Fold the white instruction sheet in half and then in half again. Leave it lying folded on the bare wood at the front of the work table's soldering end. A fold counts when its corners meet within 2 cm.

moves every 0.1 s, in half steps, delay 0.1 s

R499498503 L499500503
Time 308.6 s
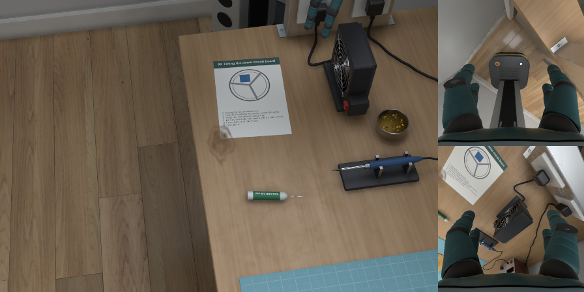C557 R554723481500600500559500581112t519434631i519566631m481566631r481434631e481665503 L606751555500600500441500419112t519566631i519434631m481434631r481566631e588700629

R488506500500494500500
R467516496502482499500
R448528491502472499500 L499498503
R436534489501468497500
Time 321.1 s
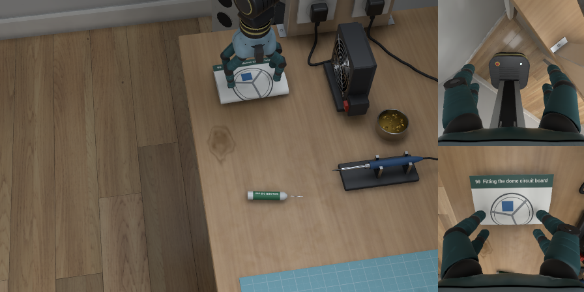C557 R515762471500600501598500518080t519452631i519548631m481548631r481452631e471678528 L606751555500600500441500419112t519566631i519434631m481434631r481566631e588700629

R501548502
R499536503
R500526504
R499516505
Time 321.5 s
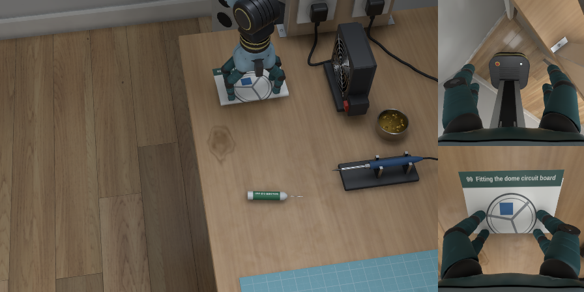C557 R515771470500600500598500518080t519452631i519548631m481548631r481452631e476682527 L606751555500600500441500419112t519566631i519434631m481434631r481566631e588700629

hold
hold
hold
R500502500
R501502497
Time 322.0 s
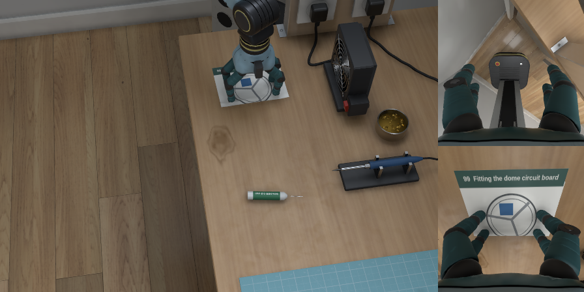C557 R515772471500600500598500518080t519452631i519548631m481548631r481452631e476682527 L606751555500600500441500419112t519566631i519434631m481434631r481566631e588700629

R500502493
R501502490
R501502490
R502502492i500499500
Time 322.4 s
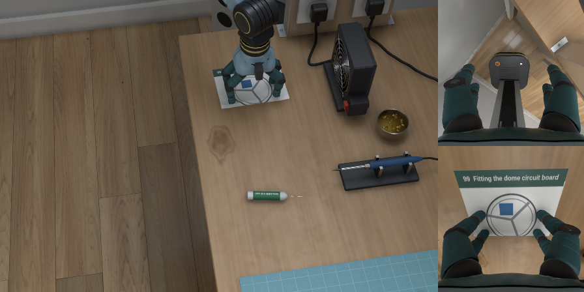C557 R515772469500600500598500519080t519452631i519548631m481548631r481452631e477683526 L606751555500600500441500419112t519566631i519434631m481434631r481566631e588700629

hold
hold
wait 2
R498500501t500505500i500494500m500494500r500506500
Rt500501500i500498500m500498500r500502500
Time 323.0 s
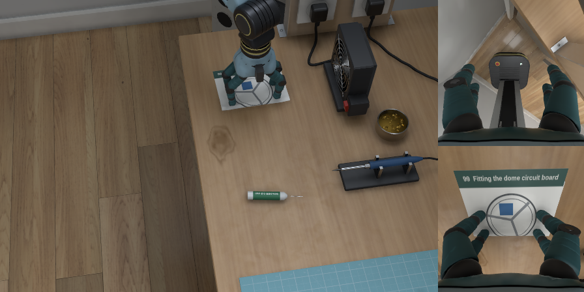C557 R515772468500600500598500519080t519452631i519548631m481548631r481452631e478683525 L606751555500600500441500419112t519566631i519434631m481434631r481566631e588700629

Rt500505500i500492500m500492500r500508500
Rt500505500i500492500m500491500r500508500
hold
R501496502t500505500i500492500m500492500r500508500
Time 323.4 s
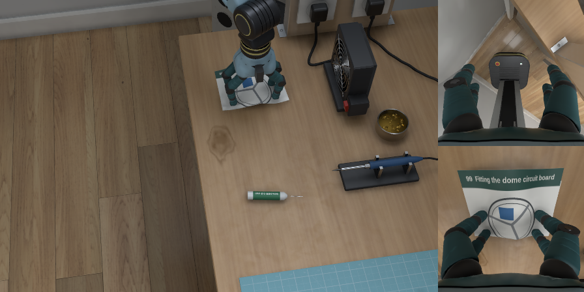C557 R515772468500600500598500518072t519456631i519544631m481544631r481456631e478683525 L606751555500600500441500419112t519566631i519434631m481434631r481566631e588700629

R499494503t500505500i500492500m500493500r500508500
R499492503t500506500i500492500m500493500r500508500
R499490503t500506500i500493500m500494500r500507500
R501488502t500506499i500493499m500493499r500507499
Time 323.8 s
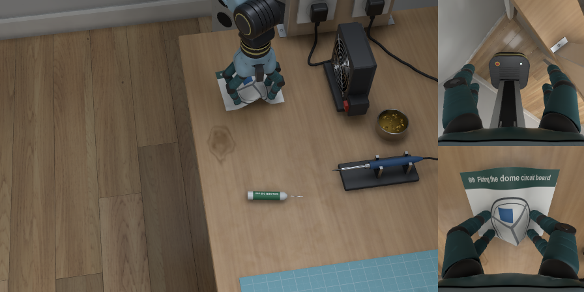C557 R515772468500600500598500518060t519461631i519537631m481537631r481463631e477682525 L606751555500600500441500419112t519566631i519434631m481434631r481566631e588700629

R499488503t500506499i500493499m500493499r500507499
R499488503t500506499i500493499m500493499r500507499
R499488503t500504501i500497501m500496501r500504501
R501488502t500504501i500497501m500497501r500503501
